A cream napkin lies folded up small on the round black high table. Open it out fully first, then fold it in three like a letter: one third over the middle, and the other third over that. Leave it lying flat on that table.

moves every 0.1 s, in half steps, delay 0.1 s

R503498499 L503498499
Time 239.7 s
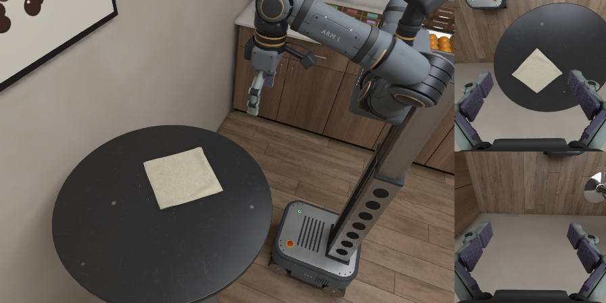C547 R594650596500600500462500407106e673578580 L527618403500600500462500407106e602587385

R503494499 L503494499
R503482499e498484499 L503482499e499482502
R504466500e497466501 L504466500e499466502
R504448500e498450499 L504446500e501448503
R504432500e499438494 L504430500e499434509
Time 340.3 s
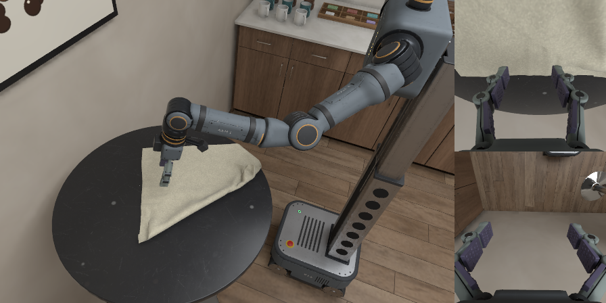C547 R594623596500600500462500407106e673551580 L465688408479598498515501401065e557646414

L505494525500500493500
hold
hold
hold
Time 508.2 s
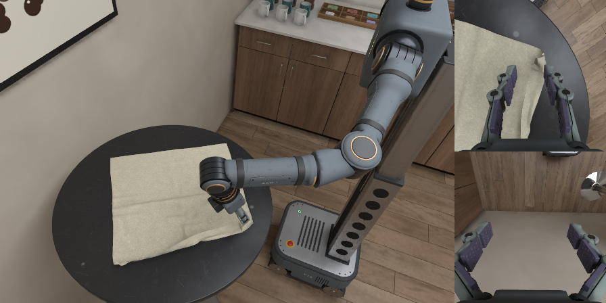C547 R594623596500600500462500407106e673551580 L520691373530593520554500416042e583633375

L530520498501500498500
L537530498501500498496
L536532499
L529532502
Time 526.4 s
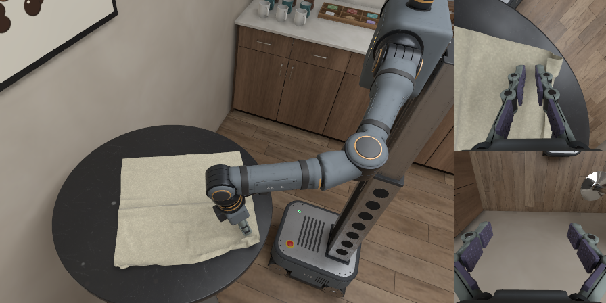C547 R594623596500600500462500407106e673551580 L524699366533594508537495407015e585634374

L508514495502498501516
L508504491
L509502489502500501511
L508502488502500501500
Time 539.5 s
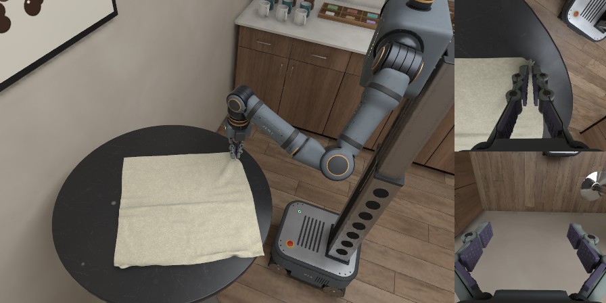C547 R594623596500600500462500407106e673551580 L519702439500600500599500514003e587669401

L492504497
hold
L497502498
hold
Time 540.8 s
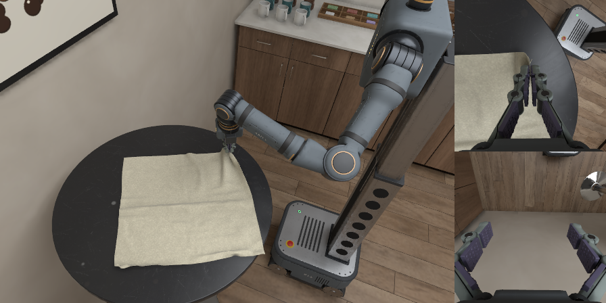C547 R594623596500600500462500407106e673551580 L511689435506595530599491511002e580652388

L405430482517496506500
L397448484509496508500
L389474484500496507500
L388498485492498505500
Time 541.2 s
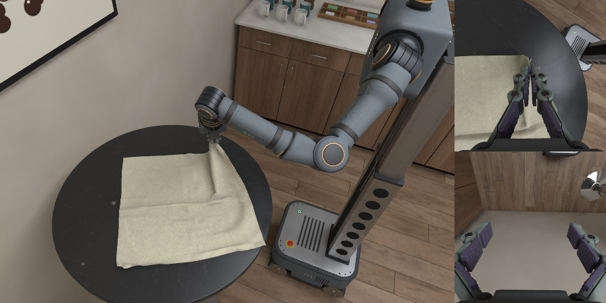C547 R594623596500600500462500407106e673551580 L499680433504592539599491511002e573651394

L393524489482500503500
L403544492475500503500
L416560498470500507500
L429568500469500508500
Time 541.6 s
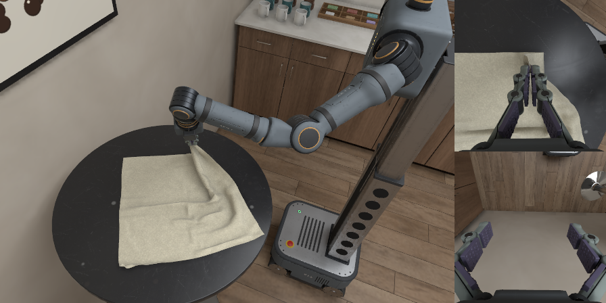C547 R594623596500600500462500407106e673551580 L480683430503594534599493513002e557646414

L452554500474500507500
hold
hold
hold
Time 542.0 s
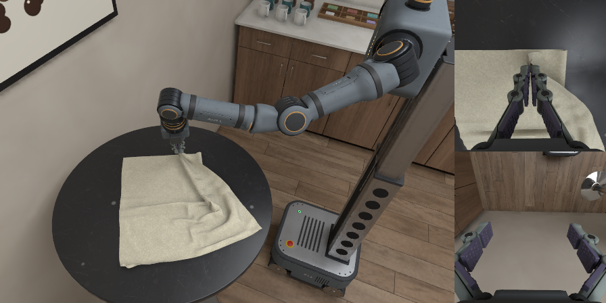C547 R594623596500600500462500407106e673551580 L472690430500597523599497513002e554643420

hold
hold
hold
hold
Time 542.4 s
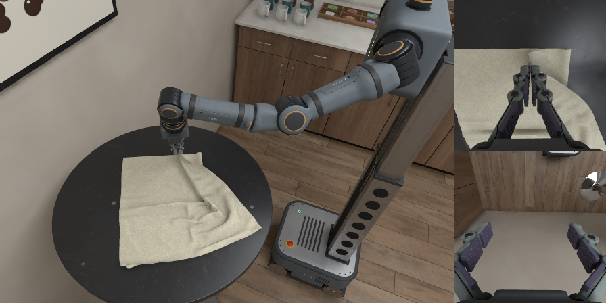C547 R594623596500600500462500407106e673551580 L472691430499598521599498514002e553643421

hold
hold
hold
hold
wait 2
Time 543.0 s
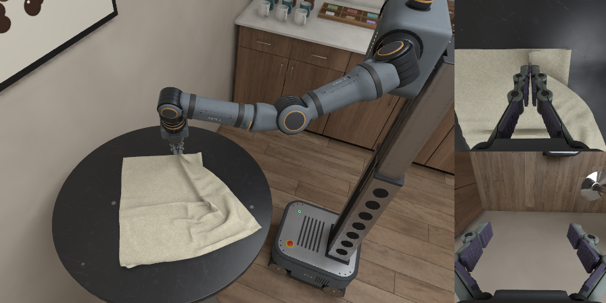C547 R594623596500600500462500407106e673551580 L472691430499598521599498514002e553643421

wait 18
L501500498499500502500
L492516497490500505500
L482536498482498510500
L474548500475498513500
L471550501474498514510
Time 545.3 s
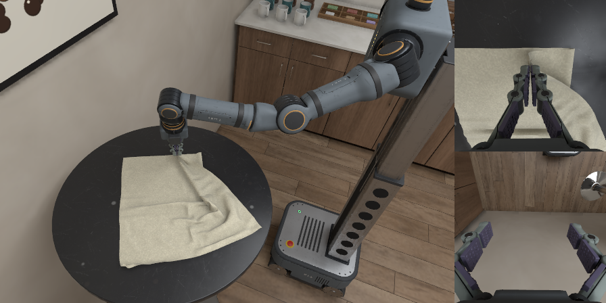C547 R594623596500600500462500407106e673551580 L471693430498598518599500514002e553643422

L472536499480498513508
L477520499487498513513
L481508497492500512500
L483502496497500512510
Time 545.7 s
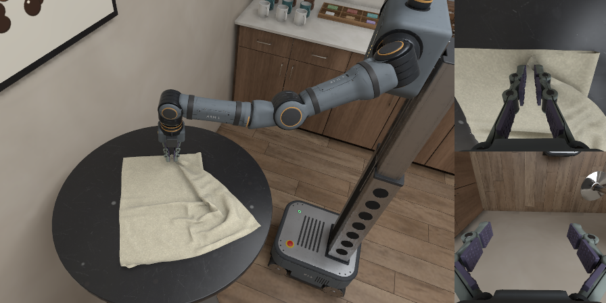C547 R594623596500600500462500407106e673551580 L466700430492599507599507514011e553644426

L480498494497500512500
L478490493500498512505
L481470485502496511500
L492448476507494507503
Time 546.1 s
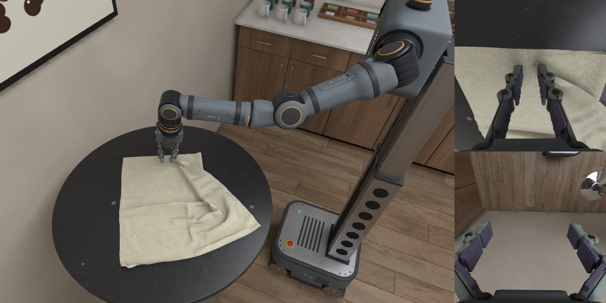C547 R594623596500600500462500407106e673551580 L462700429485599505598514515025e552643427

L519428460512492500500
L551420447517488492500
L587434439521482482500
L616452434525478476504
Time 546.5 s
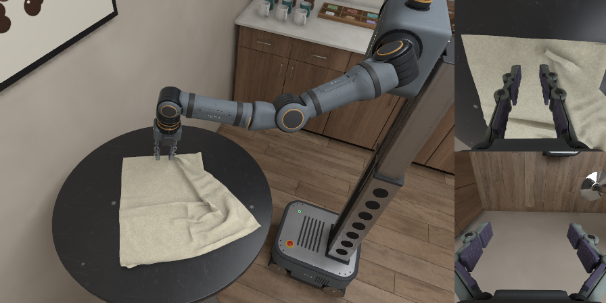C547 R594623596500600500462500407106e673551580 L463692425484598509597514519028e554644421

L635470434524476473500
L641482436523476472500
L638494441516476472500
L631506444510476473500
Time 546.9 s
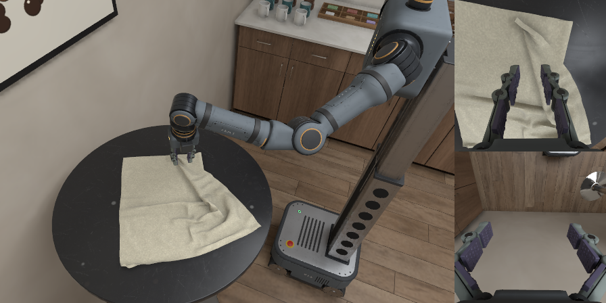C547 R594623596500600500462500407106e673551580 L480686415493598519595501532032e564648403

L623518448503476473500
L615526450497476475500
L610532451495476475500
L601532453495476475500
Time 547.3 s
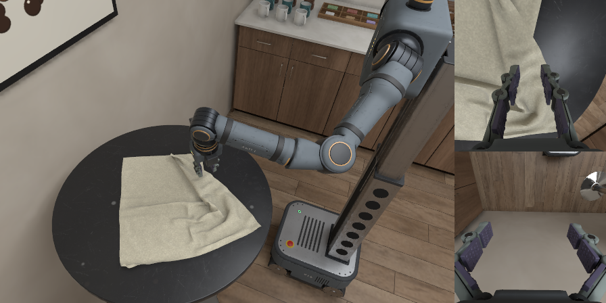C547 R594623596500600500462500407106e673551580 L500688406503598521589488545032e580643382

L578524464496482481500
hold
hold
hold
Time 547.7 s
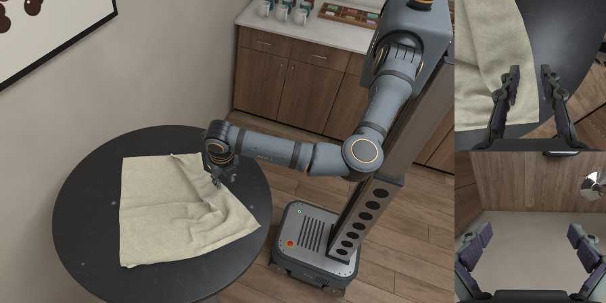C547 R594623596500600500462500407106e673551580 L510692400510598519583481552032e585635375

hold
hold
hold
hold
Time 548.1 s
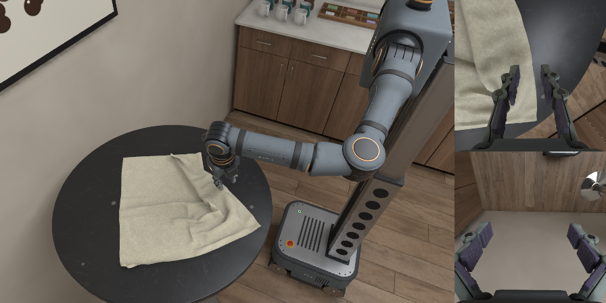C547 R594623596500600500462500407106e673551580 L511692400511597519582480553032e585634374

L507498500
hold
hold
hold
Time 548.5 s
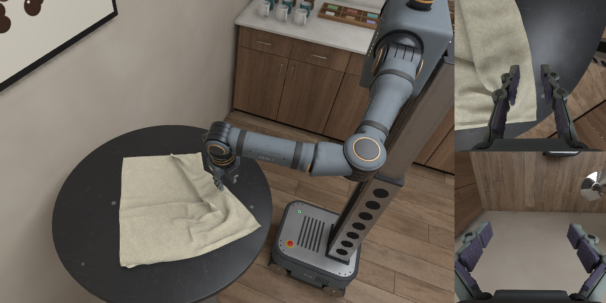C547 R594623596500600500462500407106e673551580 L511692400511597519582480553032e585634374

L504496500
hold
hold
hold
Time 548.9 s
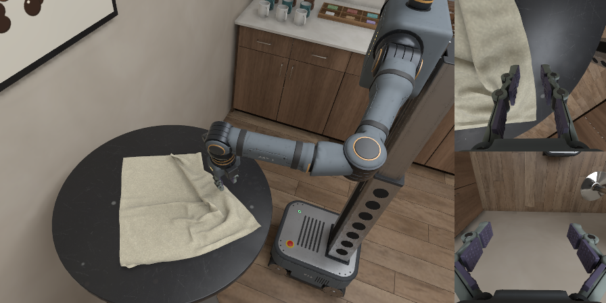C547 R594623596500600500462500407106e673551580 L511692400511597519582480553032e585633374

L503510502488494507500
L502526504476488511500
L503540507469484516500
L503544507468482517500
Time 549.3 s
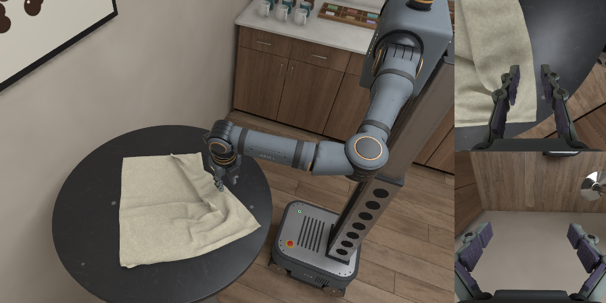C547 R594623596500600500462500407106e673551580 L511696400507599511581488558032e586633373

L504542505474486514500
L502536504485492509493
L500526500492496505500
L498514496496498502487
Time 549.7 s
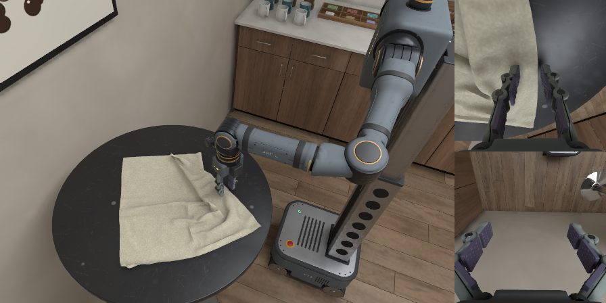C547 R594623596500600500462500407106e673551580 L511701401501600501578499563032e588636374

L496506495
L499502494500500500490
L499502494500500500490
L497502493
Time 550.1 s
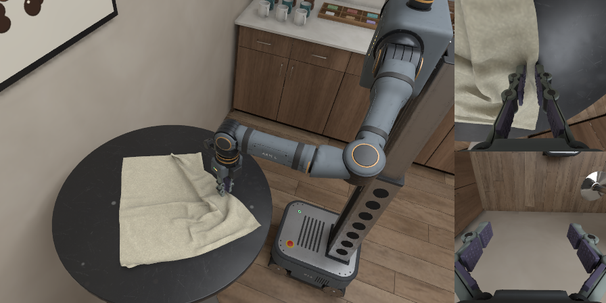C547 R594623596500600500462500407106e673551580 L510702400500600500577500563008e587639375

L497500493500500500497
L495502492
L496502495
L496502495
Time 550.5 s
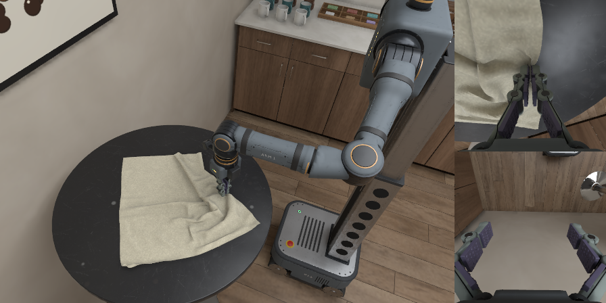C547 R594623596500600500462500407106e673551580 L509702400500600500577500563002e587640376

hold
hold
hold
hold
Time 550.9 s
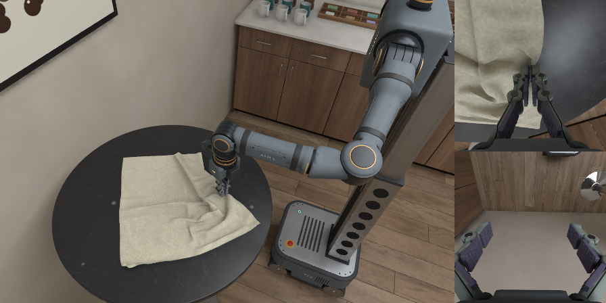C547 R594623596500600500462500407106e673551580 L509702399500600500577500564002e587641377

L498474496502508501500
L493448496503514502500
L487422494509520501500
L481408493512524500500
L472402489514526497500
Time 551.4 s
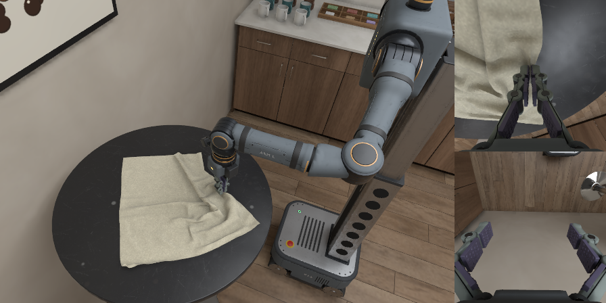C547 R594623596500600500462500407106e673551580 L507697399499600501580500559002e586637375

L463406483514530497500
L448420474512532500500
L437442465506532506500
L430474457501530510500
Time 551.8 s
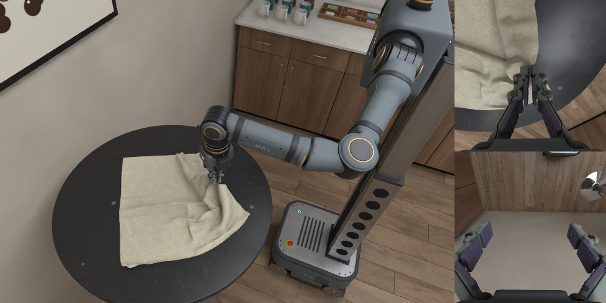C547 R594623596500600500462500407106e673551580 L501682396501600509589495545002e579638380

L428504454495528511500
L431528451491526511500
L435544453488524511500
L442554458488522516500
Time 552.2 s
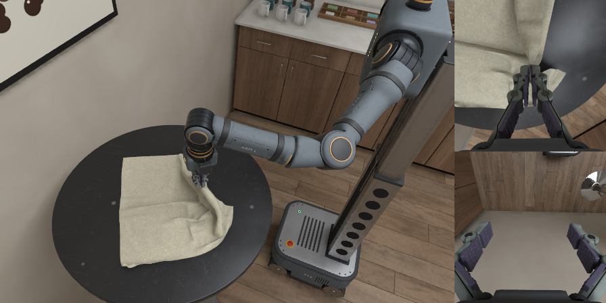C547 R594623596500600500462500407106e673551580 L489682388497600509595500532002e570642389

L448558462486520517500
L465546473490516515500
hold
L493512493
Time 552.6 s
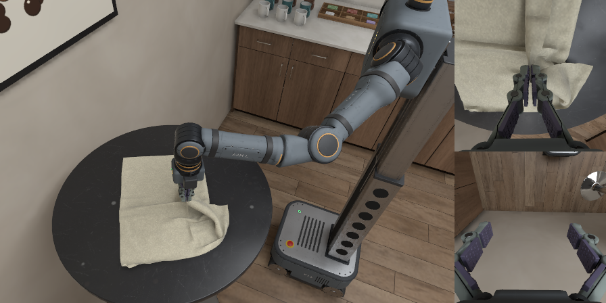C547 R594623596500600500462500407106e673551580 L482690383491599504597508522002e567643394

hold
hold
hold
L493516496498502503500
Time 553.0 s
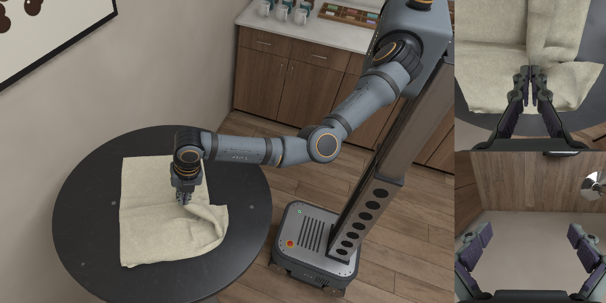C547 R594623596500600500462500407106e673551580 L481691382489599503597510521002e567643394

L483534489496504502504
L477544488495506504500
L475542487495506504508
L478528490497504505500
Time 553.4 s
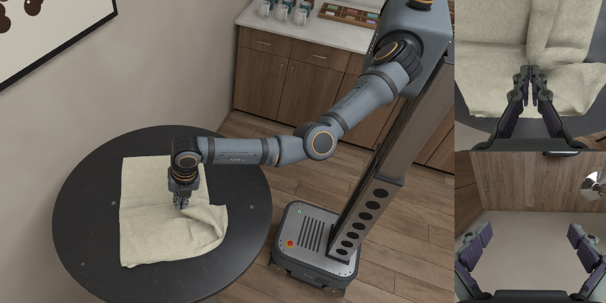C547 R594623596500600500462500407106e673551580 L478696381488599502598511519004e565643397

L481514493497502508510
L486504496497500508500
L488498497497500508506
L483490496498498511500
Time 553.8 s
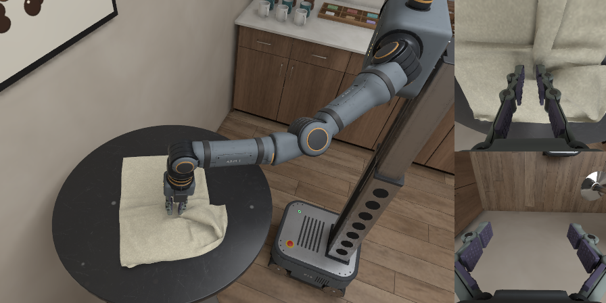C547 R594623596500600500462500407106e673551580 L474699379485599501597515517022e562642400

L480480494497498512503
L491454496498490506500
L508430498499484497500
L536420504502474485500
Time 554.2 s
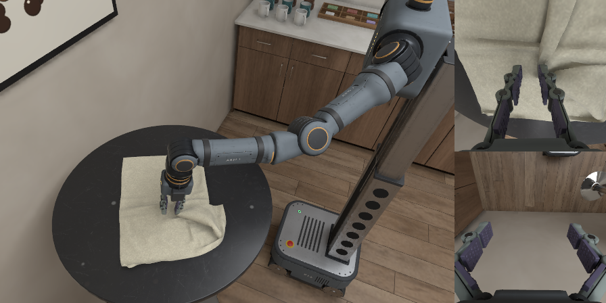C547 R594623596500600500462500407106e673551580 L472696379481598500596519520025e562642400

L559428507505466477500
L576448511507460471500
L585466512508458469503
L590482512508456469500
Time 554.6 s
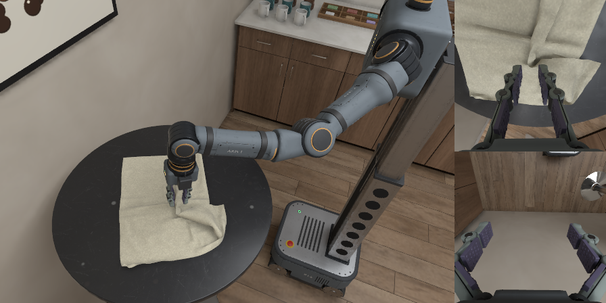C547 R594623596500600500462500407106e673551580 L481685380493600500592507538025e564641396

L594494513509456470504
L597506515509454470500
L602514515510454473500
L605526515509452475500
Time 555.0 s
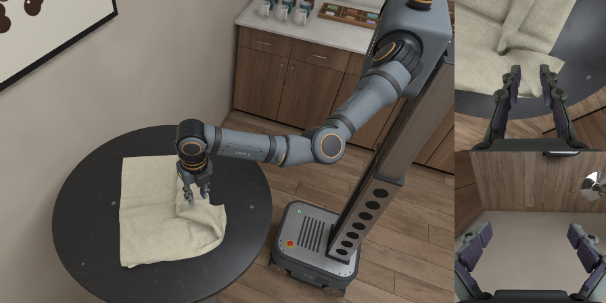C547 R594623596500600500462500407106e673551580 L494686382507600504581492559029e570642389

L602532515507454478500
L578526515505466482500
L550516511
hold
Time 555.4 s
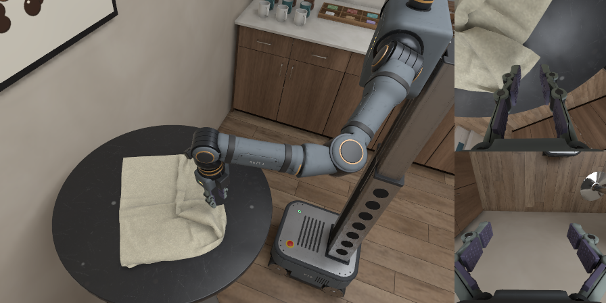C547 R594623596500600500462500407106e673551580 L505690383514599508568485572029e578640381

L511502505502496497500
hold
hold
hold
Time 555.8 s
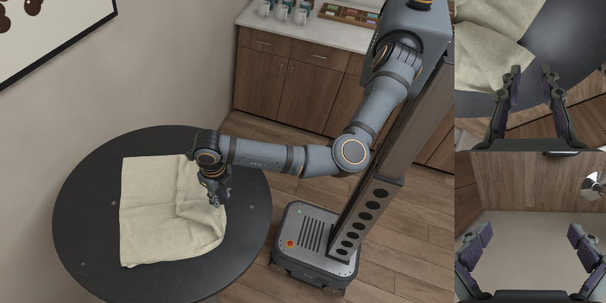C547 R594623596500600500462500407106e673551580 L507690384516598509565483574029e580639380

L511516502492492509500
L513536509485486516497
L516552512480482520500
L515554517480482520500
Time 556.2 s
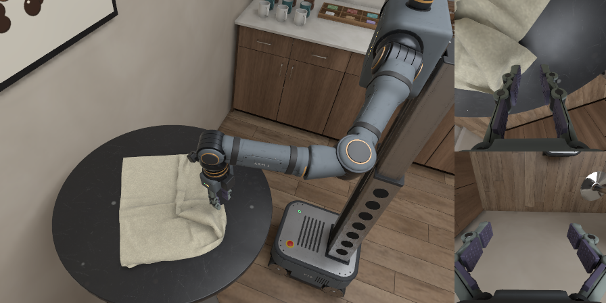C547 R594623596500600500462500407106e673551580 L508693384511599505563489577029e582637378

L512548515
L510540511492492509496
L505526503
L501514498501498503494
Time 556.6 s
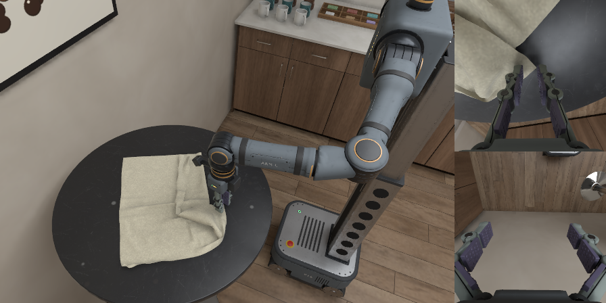C547 R594623596500600500462500407106e673551580 L509701386504600498558499581022e587634374

L500504496
L502500494500500500492
L502500494
L499500494500502500496
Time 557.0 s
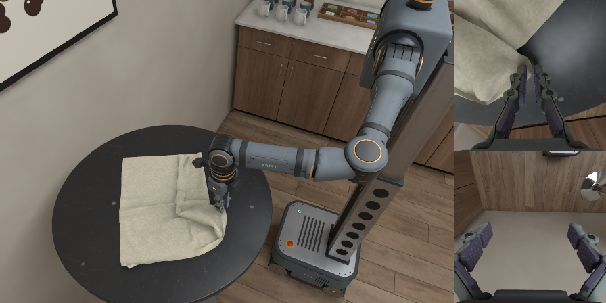C547 R594623596500600500462500407106e673551580 L509702386503600498558500582007e587635374

L499500494
L499498494500500500495
L499500494
L499500494
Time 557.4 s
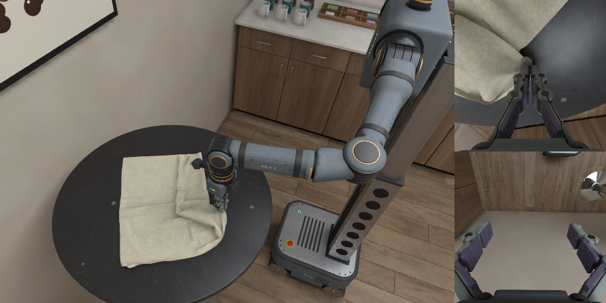C547 R594623596500600500462500407106e673551580 L508702385503600498558499582002e586637375

L500500496
hold
hold
hold
L499472490507502497500
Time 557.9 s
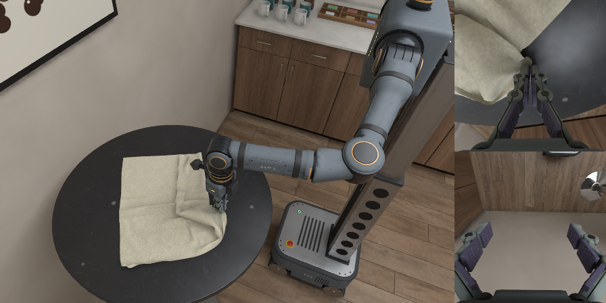C547 R594623596500600500462500407106e673551580 L508702384503600498558500582002e586637375

L497444479512504493500
L490418467515506491500
L488406459515508488500
L482406450513510491500
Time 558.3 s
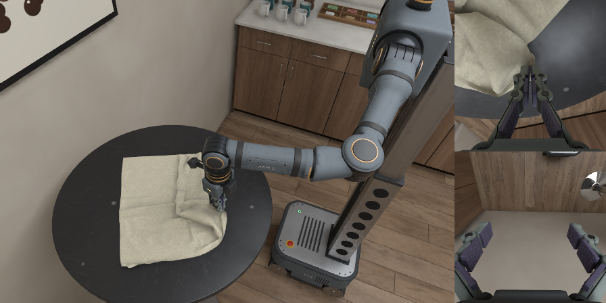C547 R594623596500600500462500407106e673551580 L506695381506600503559493580002e585635375

L476408444509512494500
L470418436503512499500
L463428429500510504500
L456448420492510512500
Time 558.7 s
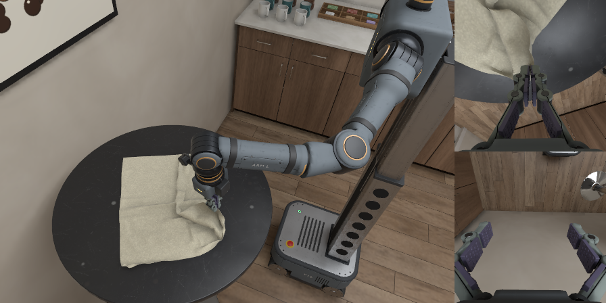C547 R594623596500600500462500407106e673551580 L501681371509599508564488576001e575635381

L451468417489510517500
L450496415483512523500
L449522417480512528500
L449542424476512530500
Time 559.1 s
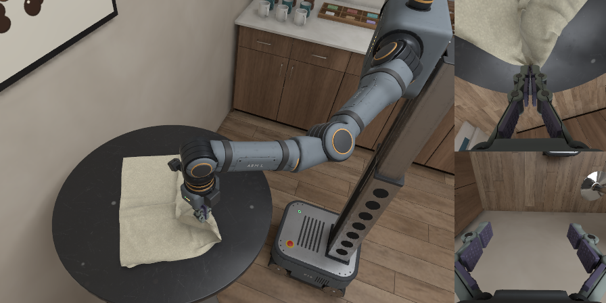C547 R594623596500600500462500407106e673551580 L494678360502600504568496574002e570633385

L450554430474512533500
L451562440473510535500
L455564448473510535500
L468548465478508526500
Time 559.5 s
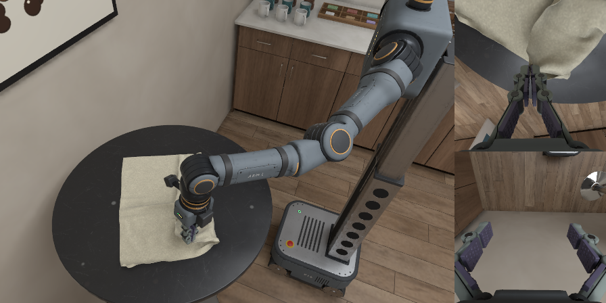C547 R594623596500600500462500407106e673551580 L487686349486599492571515569001e569634386

hold
hold
hold
hold
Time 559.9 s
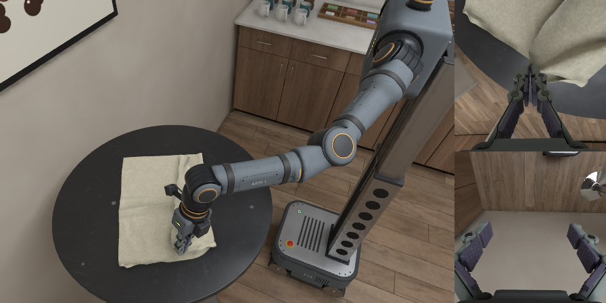C547 R594623596500600500462500407106e673551580 L483691346477596486571526565001e572636385

L504498500499500502500
hold
hold
hold
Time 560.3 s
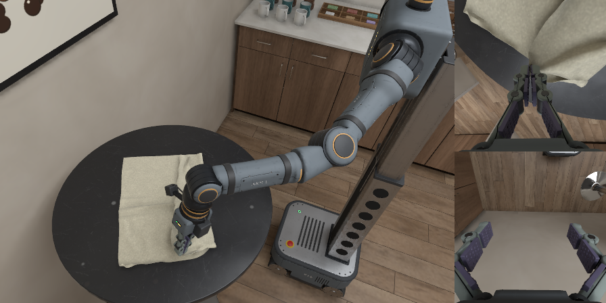C547 R594623596500600500462500407106e673551580 L483691346477596485571527565001e572637384

L495516492497502505500
L489532484495504508500
L485546476492506509500
L484544473491504511510
